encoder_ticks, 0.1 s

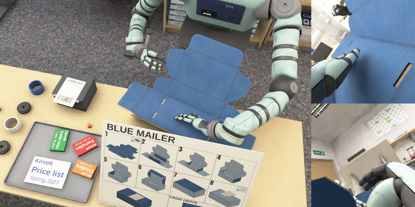R joints 0 28 1 133 122 -31 -1, 422 -142 862, 15 99 0, 89 -14 44, 45, tips 13 11 104, 18 68 105, 4 69 105. L joints 77 31 -34 63 127 -104 -42, 610 55 760, 2 -14 -99, 32 94 -12, 25, tips 47 -88 62, 23 -120 81, 4 -129 85. Torso joints 105. Base. Camera 1126 69 1717, -52 -17 -84, -34 94 2
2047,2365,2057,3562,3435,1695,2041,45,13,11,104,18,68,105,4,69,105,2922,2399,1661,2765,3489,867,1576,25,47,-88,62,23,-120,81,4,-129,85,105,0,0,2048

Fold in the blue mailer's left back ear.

2031,2374,2112,3547,3506,1650,2043,45,12,11,104,18,68,105,4,69,105,2929,2395,1643,2763,3465,863,1584,9,47,-88,62,23,-120,82,6,-107,103,104,0,0,2048
